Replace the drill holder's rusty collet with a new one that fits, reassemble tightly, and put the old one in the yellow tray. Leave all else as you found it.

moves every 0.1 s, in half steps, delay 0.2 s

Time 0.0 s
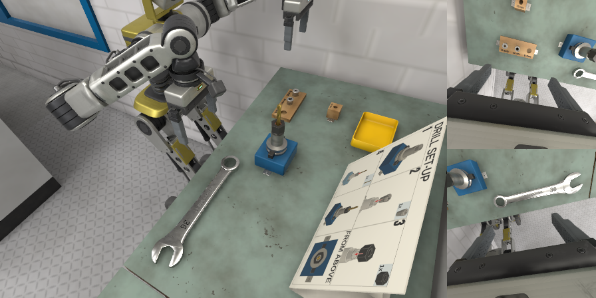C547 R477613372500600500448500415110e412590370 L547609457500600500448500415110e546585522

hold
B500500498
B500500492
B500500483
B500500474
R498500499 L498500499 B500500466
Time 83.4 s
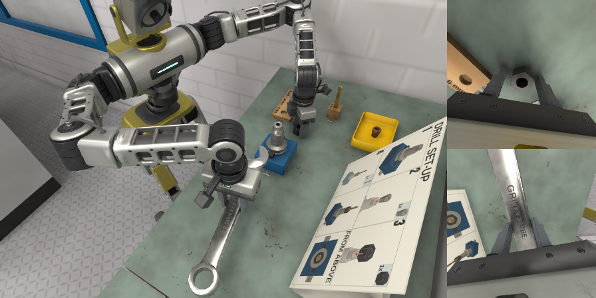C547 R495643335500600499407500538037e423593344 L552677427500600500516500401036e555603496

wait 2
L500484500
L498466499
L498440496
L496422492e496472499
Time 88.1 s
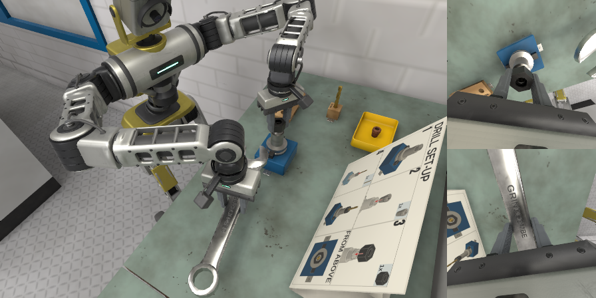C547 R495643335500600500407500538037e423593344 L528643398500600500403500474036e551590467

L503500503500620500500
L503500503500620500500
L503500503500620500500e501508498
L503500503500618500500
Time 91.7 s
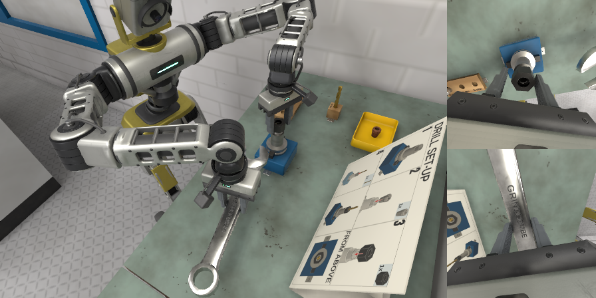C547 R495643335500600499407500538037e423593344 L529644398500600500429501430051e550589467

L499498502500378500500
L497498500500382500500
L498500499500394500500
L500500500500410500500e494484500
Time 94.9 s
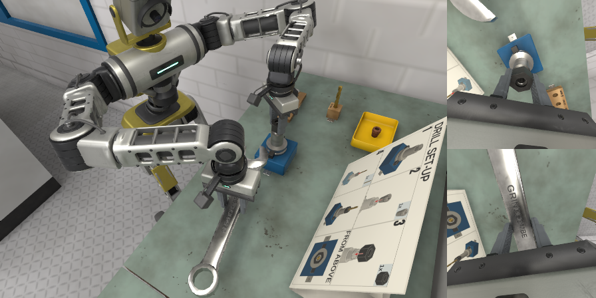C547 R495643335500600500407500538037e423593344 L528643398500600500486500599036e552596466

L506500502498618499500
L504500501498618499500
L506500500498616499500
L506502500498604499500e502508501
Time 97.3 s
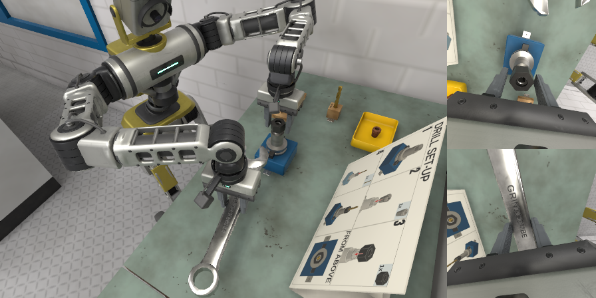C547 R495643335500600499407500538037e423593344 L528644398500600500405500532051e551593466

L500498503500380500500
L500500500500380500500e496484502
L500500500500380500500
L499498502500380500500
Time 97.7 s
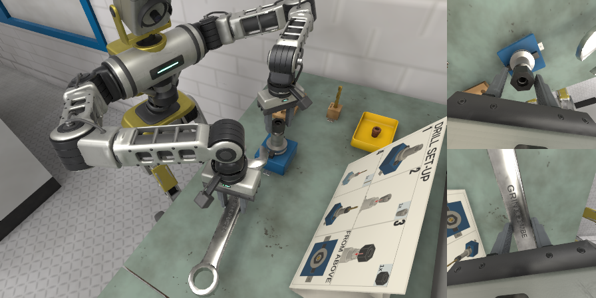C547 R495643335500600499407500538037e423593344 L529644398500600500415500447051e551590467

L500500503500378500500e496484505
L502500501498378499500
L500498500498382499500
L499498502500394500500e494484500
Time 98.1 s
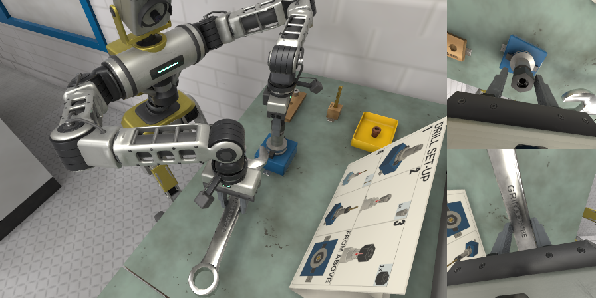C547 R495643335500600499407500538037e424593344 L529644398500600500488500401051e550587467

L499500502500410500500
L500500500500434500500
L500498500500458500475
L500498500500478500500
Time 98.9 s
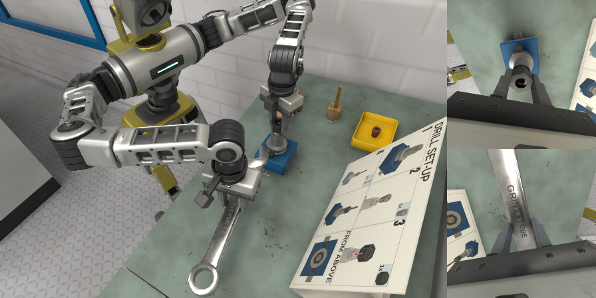C547 R495643335500600499407500538037e424593344 L529644398500600500560500420036e549584467

hold
L500500500500520500500
L498500499500542500500
L498500499500568500500e501506498
L498500499499590502500
L497500500500606500500
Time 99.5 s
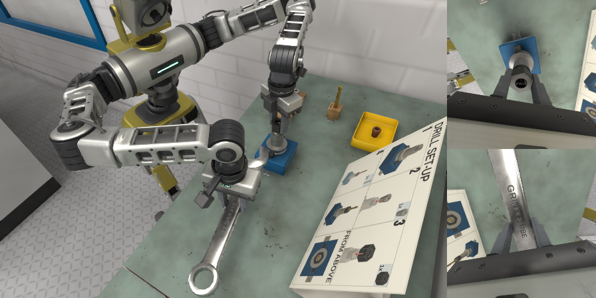C547 R495643335500600499407500538037e423593344 L529644398500600500543500410036e549585467

L497500500500612500500e504514498
L499500502500616500500
L497500503500616500500
L499500504500616500500e504512501
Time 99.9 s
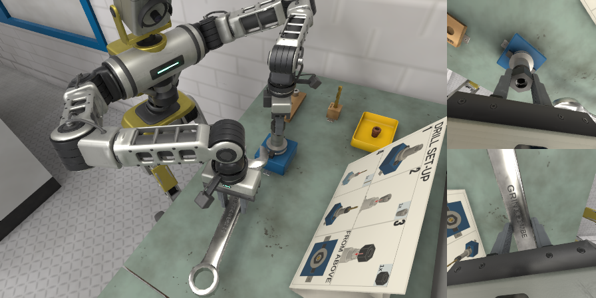C547 R495643335500600499407500538037e423593344 L529644398500600500478500403036e550587467

L498500506502618501500
L499500507502618501500
L500500506500616500500e504512501
L500500506500616500500
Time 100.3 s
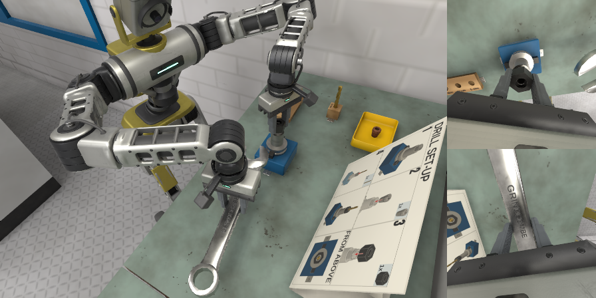C547 R495643335500600500407500538037e423593344 L528644397500600500407500463036e551592466

L500500506500616500500
L502500507501616498500e503512500
L503500505501616498500
L505500507501618498500
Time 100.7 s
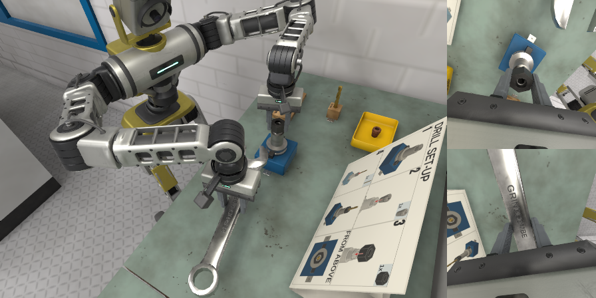C547 R495643335500600499407500538037e423593344 L528644397500600499407500536036e551594466

L506500505501618498500e502508501
L507500504501616498500e502506501
L506500502500616500500e501508498
L507500501498616499500
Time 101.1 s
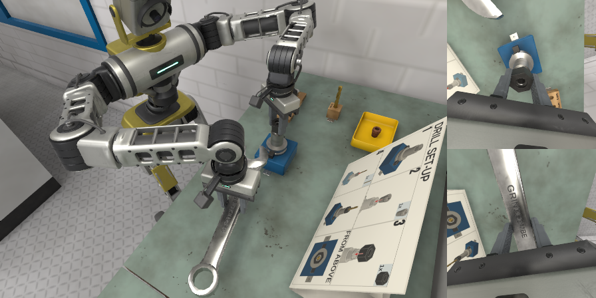C547 R495644335500600499407500538037e423593344 L528644398500600500466500594036e552596466

L507500501498616499500
L507500501498616499500e502508501
L508500499498612499500
L507500501498602499500
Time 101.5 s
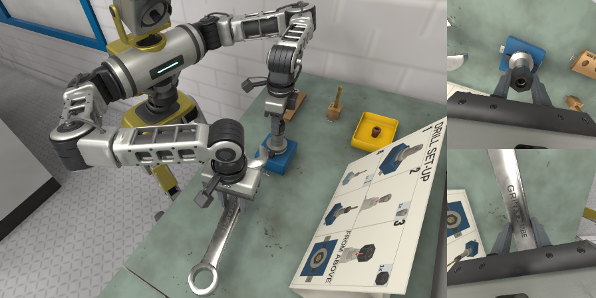C547 R495643335500600499407500538037e424593344 L528644398499600500549500587036e552598465

L506500500498586499500
L506500500498562499500e500500500
L506500500498540499515
L504500498498516499500
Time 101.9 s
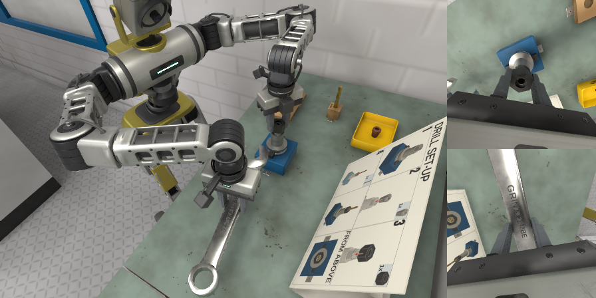C547 R495643335500600499407500538037e424593344 L528644398500600500597500525036e552600465

L503502500500492500500
L500500500500460500500
L499500502500430500500
L499500502500404500500e500492506
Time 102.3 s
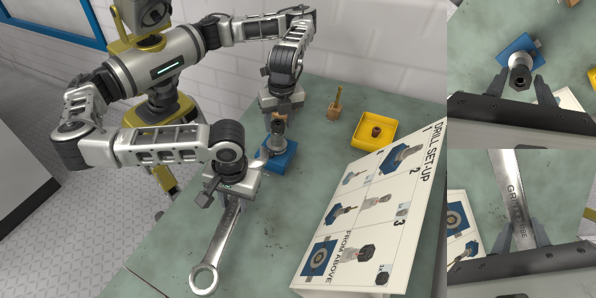C547 R495643335500600499407500538037e424593344 L529644398500600500598500520051e552600465

L500498500500388500500
L500498500498382499500
L502500501500380500500e499488504
L500500503500380500500
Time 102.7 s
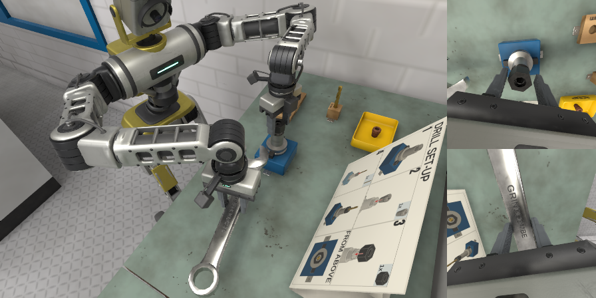C547 R495643335500600499407500538037e424593344 L529644398500600500560500580051e552598466

L499500502500380500500
L497500500500380500500e497486500
L500500500500378500500
L500498500500378500500
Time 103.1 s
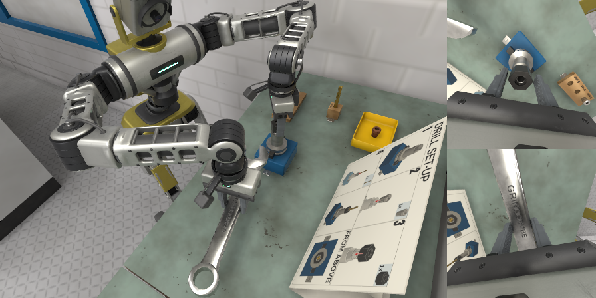C547 R495643335500600499407500538037e424593344 L529644398500600500487500599051e552597466

L498498499500380500500
L498498499500380500500e496484499
L500500500500380500500
L499500502500380500500
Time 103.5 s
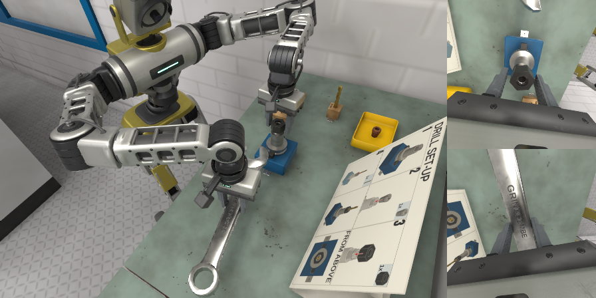C547 R495643335500600499407500538037e424593344 L529644398500600500415500552051e552595466

L499500502500380500500e496484502
L499498502500380500500
L499498502500378500500
L500500500500378500500e496486502
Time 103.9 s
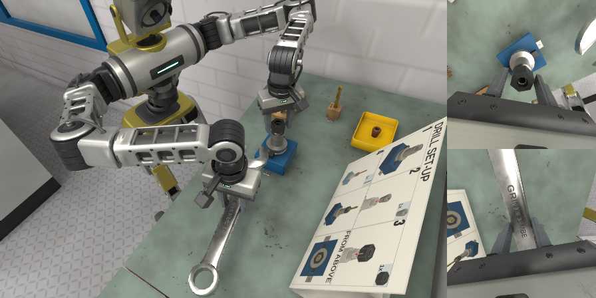C547 R495643335500600499407500538037e423593344 L528644398500600500405500467051e551591466

L502500501500380500500
L502498501500380500500
L499498502500382500500e495482503
L499500502500394500500
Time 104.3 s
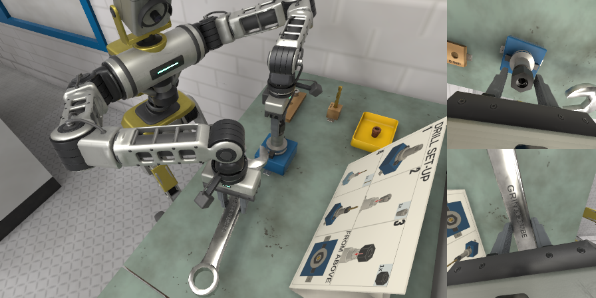C547 R495643335500600499407500538037e424593344 L528644398500600501476501403051e550588467

L500500500498410499500
L500500500498434499500
L500498500500458500475
L499500502500478500500
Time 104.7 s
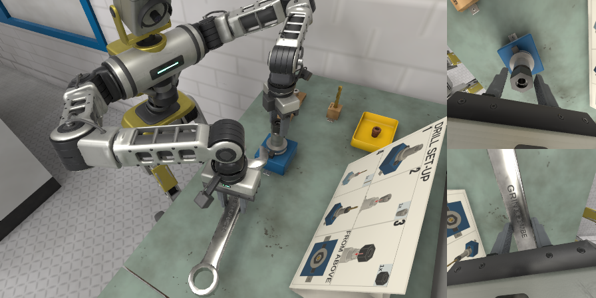C547 R495643335500600499407500538037e424593344 L528644398500600500542500409051e549585467

L499500502500490500500
hold
hold
hold
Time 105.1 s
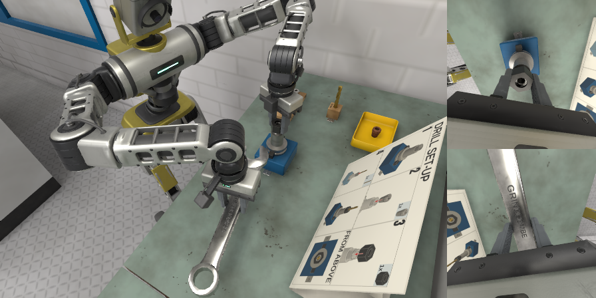C547 R495643335500600499407500538037e424593344 L528644398500600500560500420036e549585467

hold
L500500500500518500500
L500500500500540500500e500500500
L500500500500568500500
L500500500500590500500
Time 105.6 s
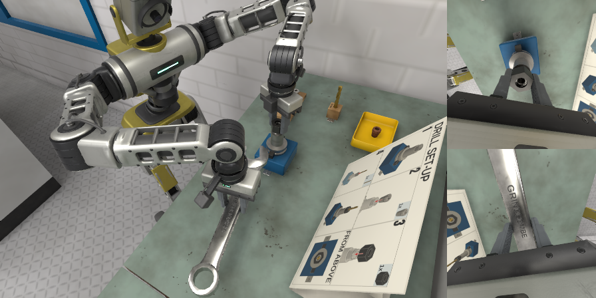C547 R495643335500600499407500538037e424593344 L528644398500600500549500413036e549585467

L499500502500604500500
L500500503500612500500e504512498
L500500503500616500500
L500498503500616500500
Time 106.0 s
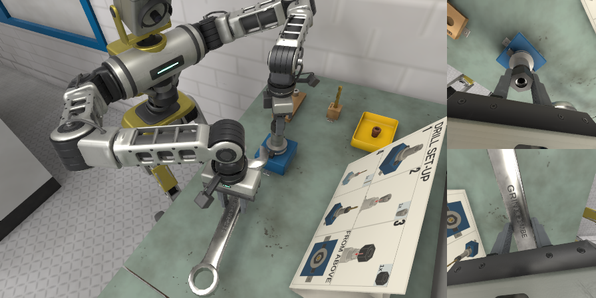C547 R495643335500600499407500538037e423593344 L528644398500600500478500403036e550588467

L500498503500616500500e504512501
L500498503500616500500
L502500504500616500500
L502500504500616500500e503510500
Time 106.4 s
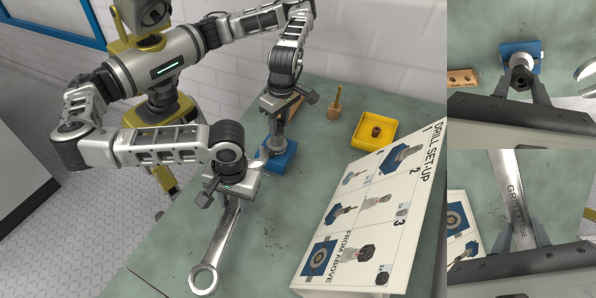C547 R495643335500600500407500538037e423593344 L528644397500600500417500444036e551590466

L502500504500616500500
L502500504500616500500
L502500504500618500500
L503500503500616500500e502508501
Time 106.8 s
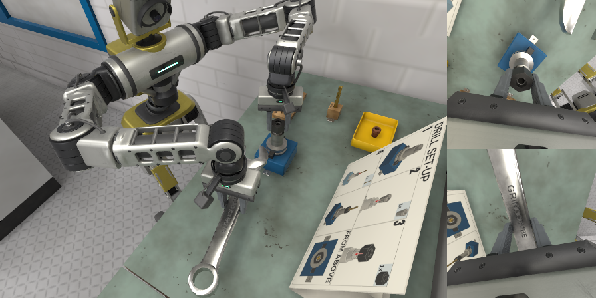C547 R495643335500600499407500538037e423593344 L528644397500600500403500525036e551593466

L505500504500616500500
L505500504500616500500
L506500502500616500500e503512500
L506500502500616500500
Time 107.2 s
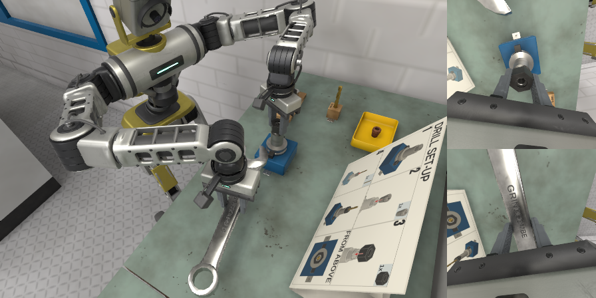C547 R495643335500600499407500538037e423593344 L528644398500600500466500594036e552596466

L506502502498616499500e502506501
L506502502498616499500
L506502502498616499500
L506502502498612499500
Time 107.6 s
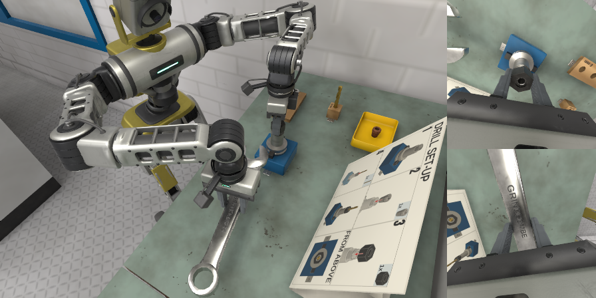C547 R495643335500600499407500538037e424593344 L528644398500600500539500592036e552598466

L504502501498602499500e502506501
L504502501500586500500
L504502501500562500500
L504502501500540500515
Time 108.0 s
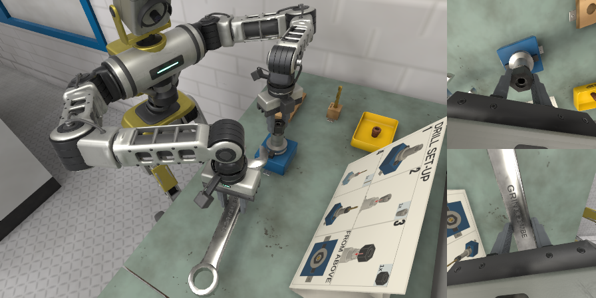C547 R495643335500600499407500538037e424593344 L528644398500600500595500531036e552600465

L503502500500514500500
L503500500499490502500
L499498502499460502500
L499498502500432500500e499488504
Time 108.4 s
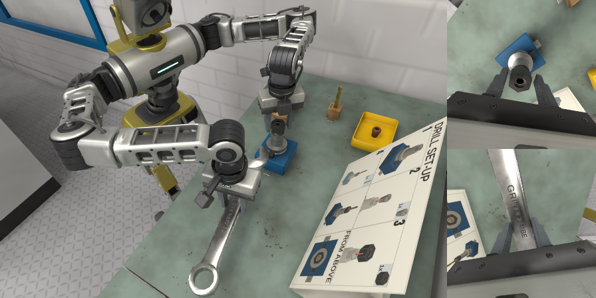C547 R495643335500600499407500538037e424593344 L529645398500600500599500515051e553601465

L499498502501406498500
L500498500500388500500
L500498500498382499500
L500500500500380500500e499488502
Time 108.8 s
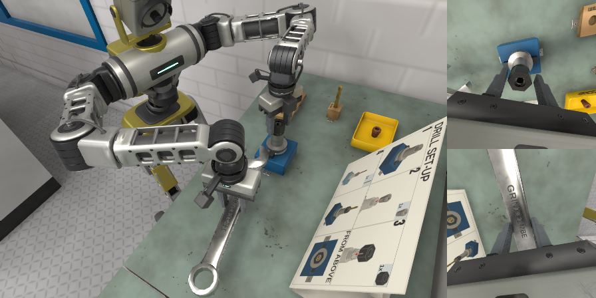C547 R495643335500600499407500538037e424593344 L528644398500600500568500573051e552599466

L500500500500380500500
L500500500500378500500
L500500500500378500500e497486500
L500498500500380500500
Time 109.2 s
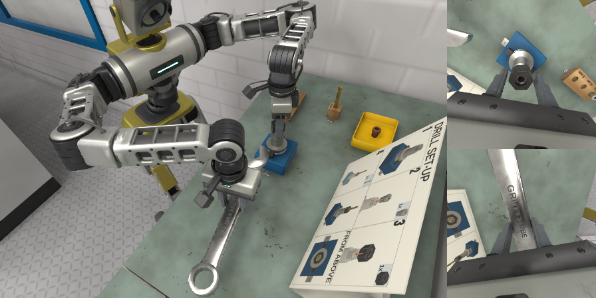C547 R495643335500600499407500538037e424593344 L529644398500600500498500600051e552597466

L499498502500380500500
L499500502500380500500e497488500
L499500502500380500500
L500500500500380500500
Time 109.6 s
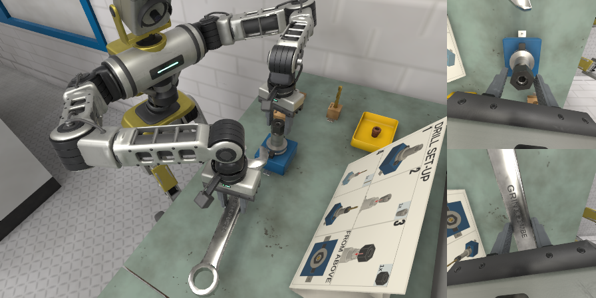C547 R495643335500600499407500538037e424593344 L529644398500600500415500552051e552594466

L500500500500380500500e496484502
L500500500500378500500
L500498500500378500500
L500500500500380500500e496484502
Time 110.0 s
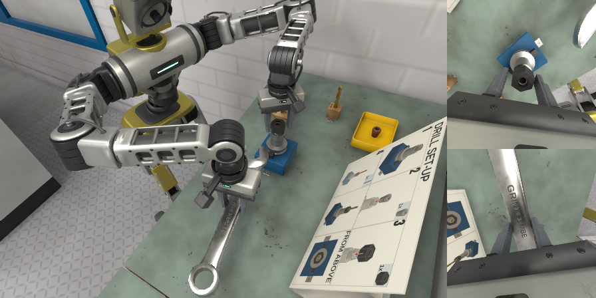C547 R495644335500600499407500538037e424593344 L529644398500600500406500467051e551591467

L500500500500380500500
L499498502500380500500
L499500502500380500500
L500500500498382499500e495482503
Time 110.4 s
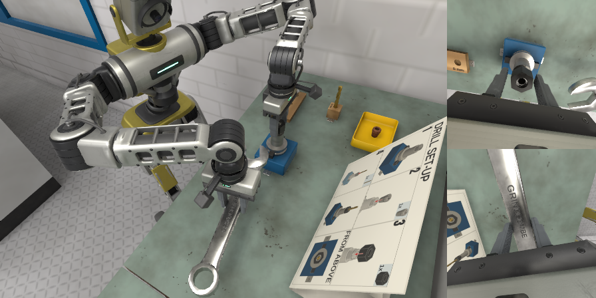C547 R495643335500600499407500538037e423593344 L529644398500600501466501406051e550589467

L500500500498394499500
L499498502500410500500
L499498502499434502500
L500498500500458500475
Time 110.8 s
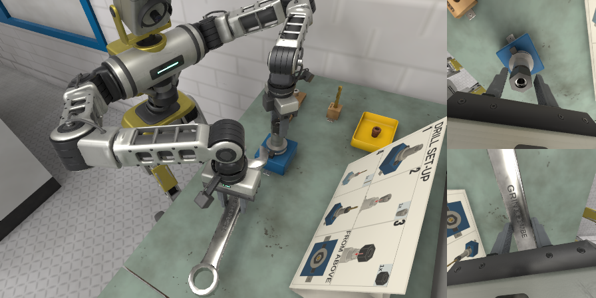C547 R495643335500600499407500538037e423593344 L528644398500600501541500409051e549586467

L500500500500478500500
L500500500500490500500
hold
hold
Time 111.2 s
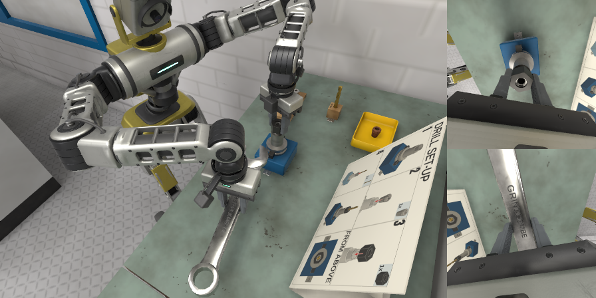C547 R495643335500600499407500538037e424593344 L528644398500600500560500420036e549585467

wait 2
L500500500500518500500
L500500500500538500500e500500500
L500500500500564500500
L500500503500586500500
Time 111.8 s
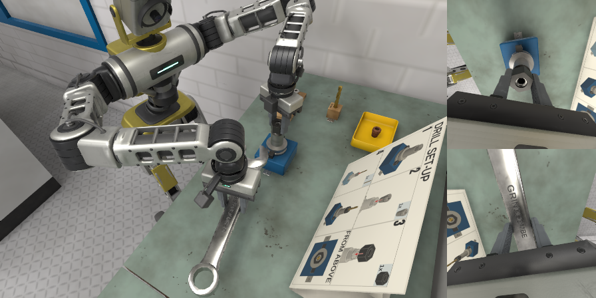C547 R495643335500600499407500538037e423593344 L528644398500600500553500415036e549585467

L500500503500600500500
L500500503500606500500e504512501
L500500503500608500500
L499500502500610500500
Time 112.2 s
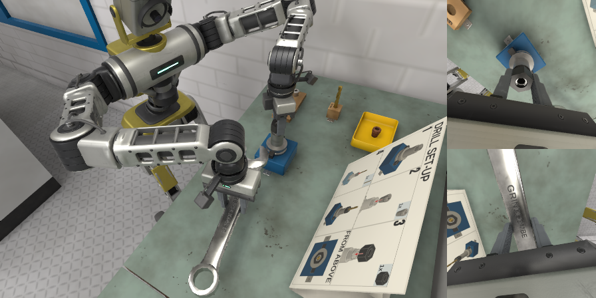C547 R495644335500600500407500538037e423593344 L529644398500600500502500400036e550588467

L500500503500610500500e504512501
L500500503500610500500
L502500504500610500500
L502500504500610500500e503510503
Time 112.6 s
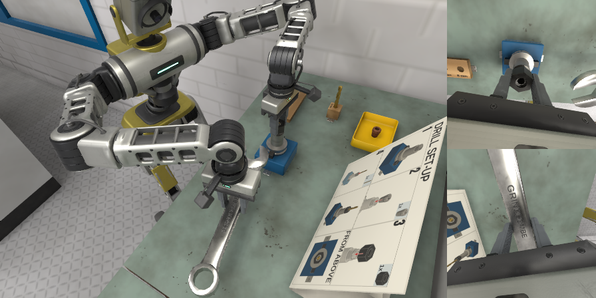C547 R495643335500600499407500538037e423593344 L528644397500600500423500437036e551591466

L502500504500610500500
L503500505500610500500
L503502505500610500500e503508503
L503502505500610500500
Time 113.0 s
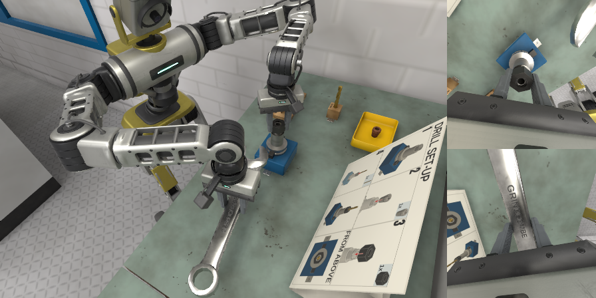C547 R495644335500600500407500538037e423593344 L528644397500600500401500513036e551594466

L505502504500610500500
L505502504500608500500
L505500504500608500500e503510503
L506500502500608500500
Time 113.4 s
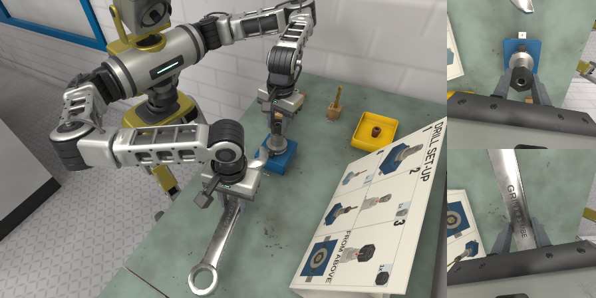C547 R495643335500600499407500538037e423593344 L528644398500600500441500581036e552596466

L506500502500596500500
L506500502500580500500
L506500502500560500500e500500503
L506500502500538500500
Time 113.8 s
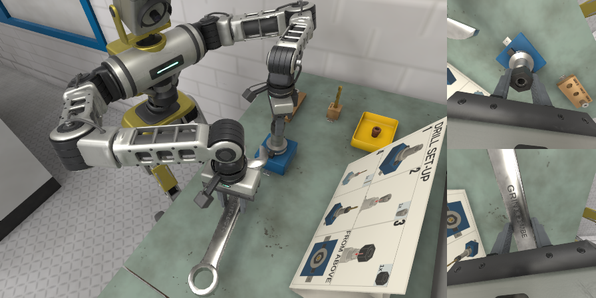C547 R495643335500600499407500538037e423593344 L528645398500600500503500600036e552598466

L506500500500518500500
L506500500500506500518
hold
L502500501
